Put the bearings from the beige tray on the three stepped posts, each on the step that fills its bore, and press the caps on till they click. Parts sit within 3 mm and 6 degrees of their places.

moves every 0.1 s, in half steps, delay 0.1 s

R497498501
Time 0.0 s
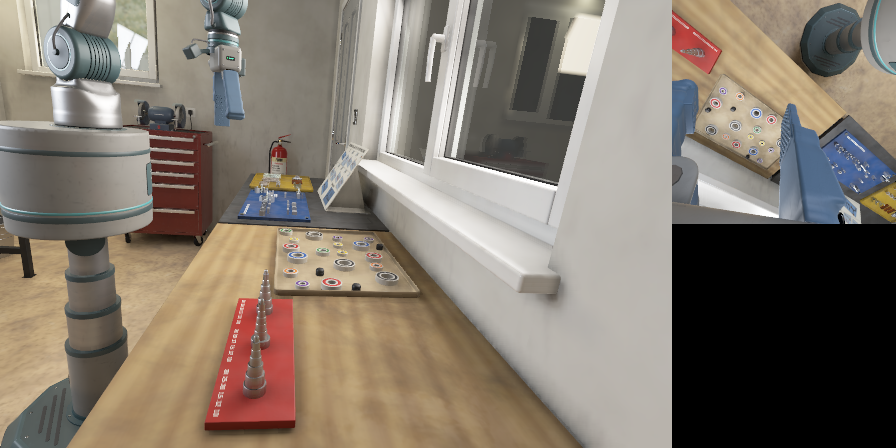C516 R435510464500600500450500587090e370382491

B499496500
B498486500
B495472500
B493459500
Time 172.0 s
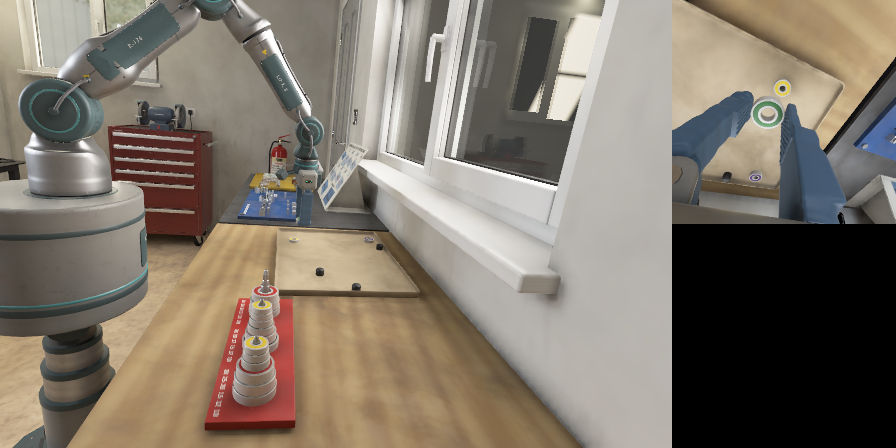C516 R481572501497599511476489596039e423437476

R489482391498504499500
R489484391498504499500
R490484389498506499500
R489482391497506501500
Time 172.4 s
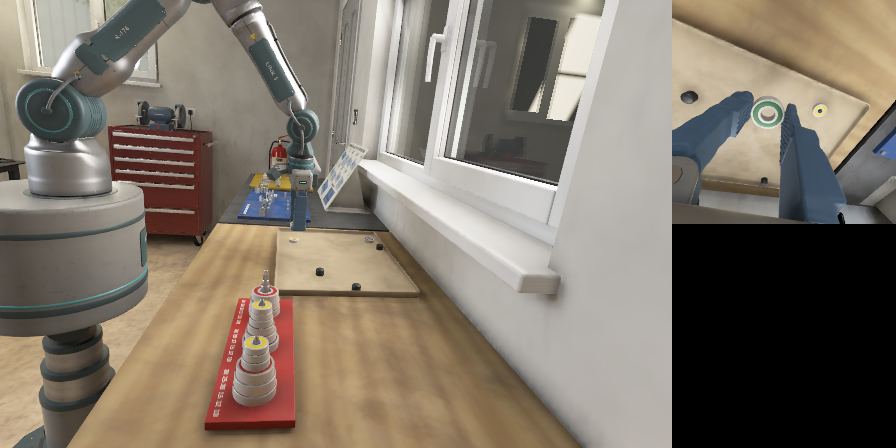C516 R479569477499599511480489597039e420432463

R487482390497504501500
R489484391497504501500
R489484391497504501500
R489484391498504499500
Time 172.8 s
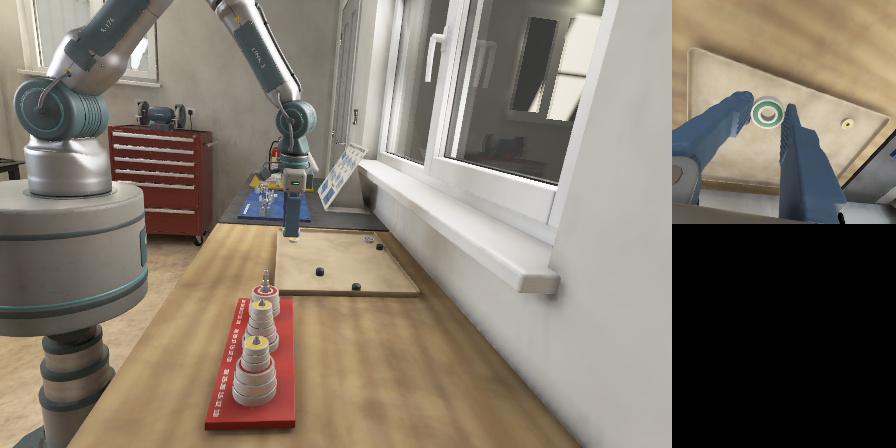C516 R477566454498599511483489598039e417429451

R489482391498504499500
R487482390499504502500
R489484391497506501500
R489488391
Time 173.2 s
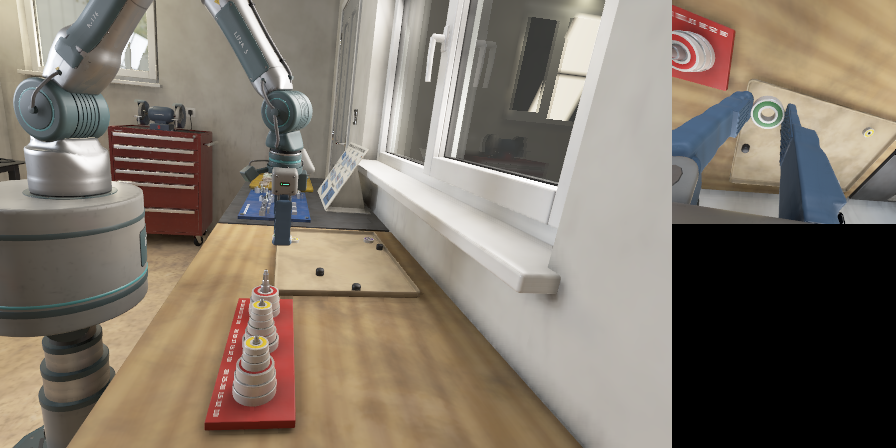C516 R474563430499599511486489598039e414428439

R489492391498504499500
R490498398
R493502413
R494506438497500501500
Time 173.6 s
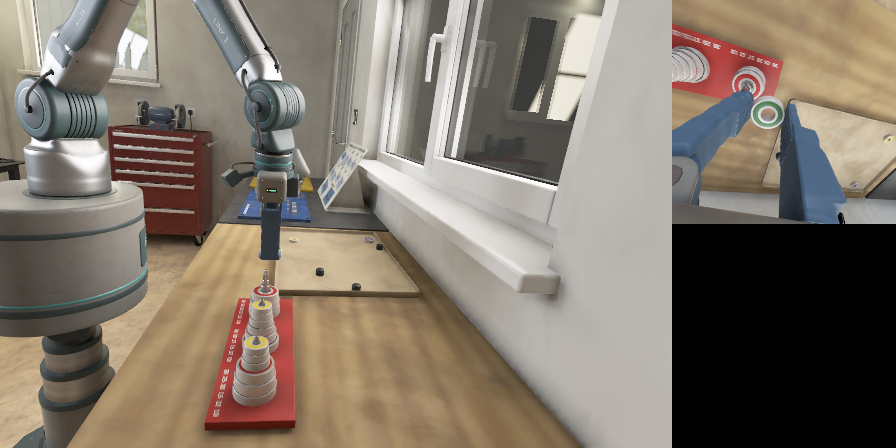C516 R472563408499599512488488599039e413430429

R495512466
R497510485
hold
hold
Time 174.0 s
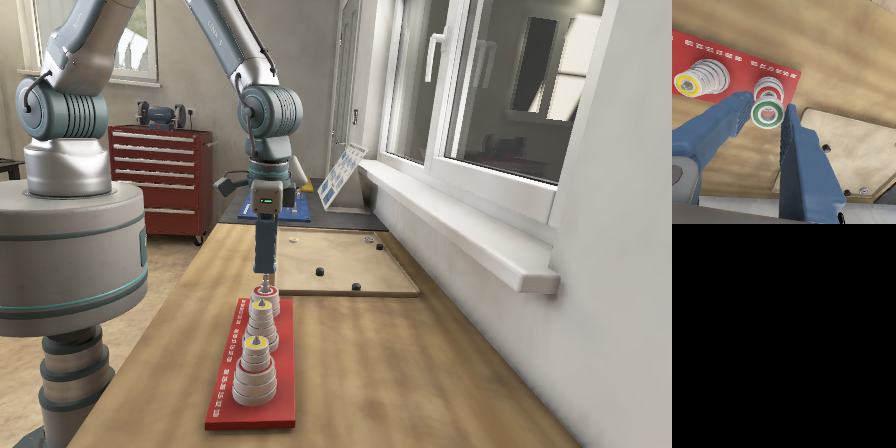C516 R472565403499599511488489599039e414432426

hold
hold
R499510502
R499522502
R499532502
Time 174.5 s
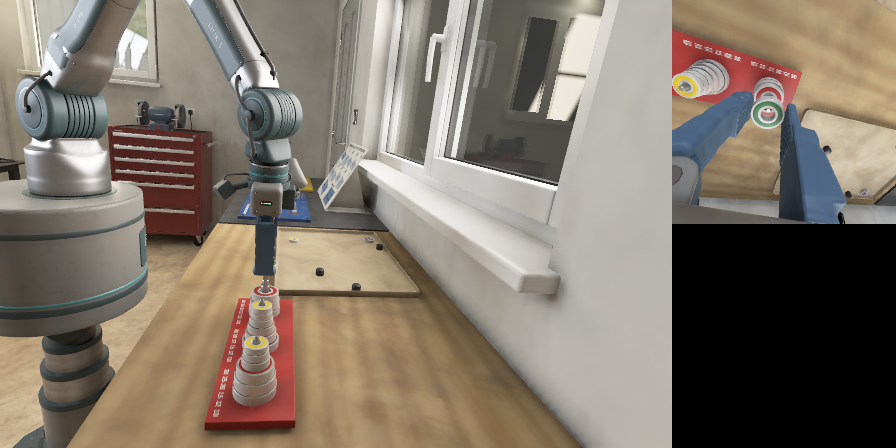C516 R472568403499599511488489599039e416433425

R499534502
R497528501
R497518501
R497514501
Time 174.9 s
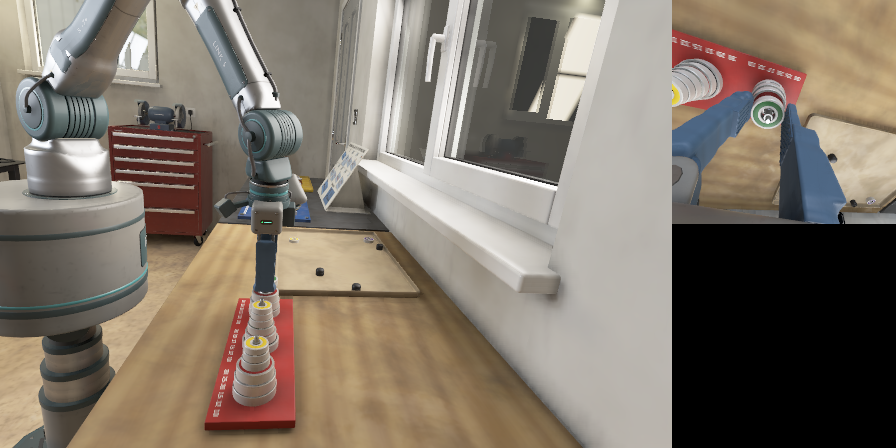C516 R472574403499599511488489599039e419437424

R497514501
R498508499
hold
hold
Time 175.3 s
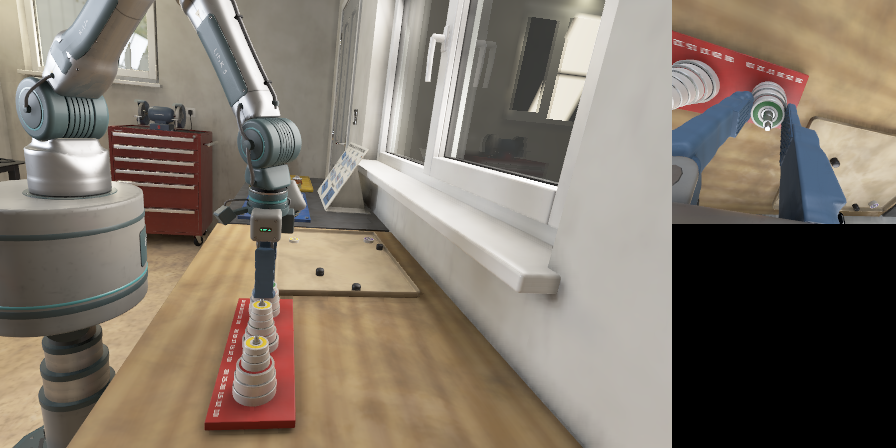C516 R472576403499599511488489599039e420438423

R497496501
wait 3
R497498501500500500514
R497498501500500500505
hold
hold
R498492499
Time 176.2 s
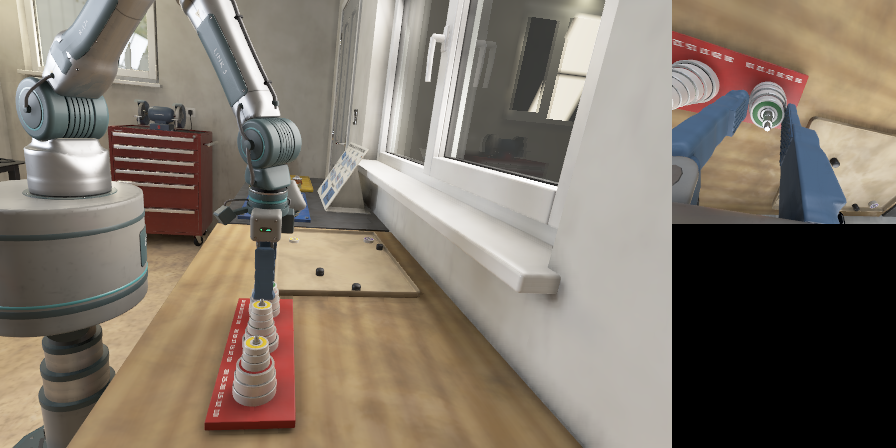C516 R472576404499599511488489599044e420438423

R498478499
R499460502
R498440504
R502434517
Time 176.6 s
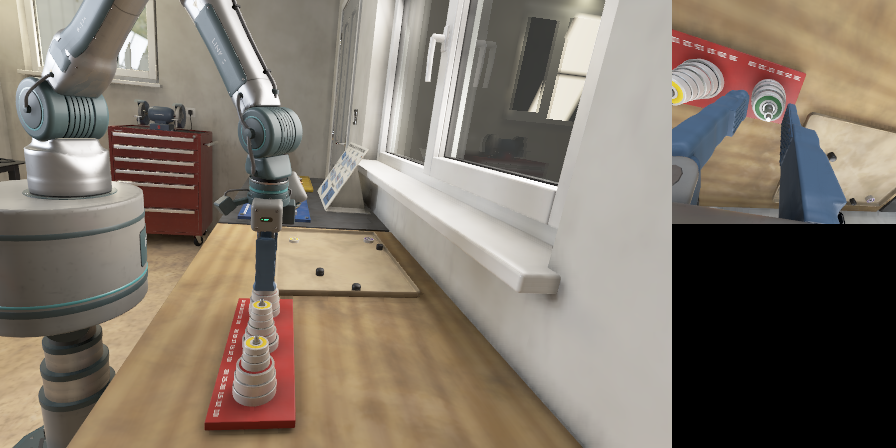C516 R472569404499599511488489599044e416434425

R517448542498498499500
R531472570496494500500
R539490590493488501500
R542500598490484497500
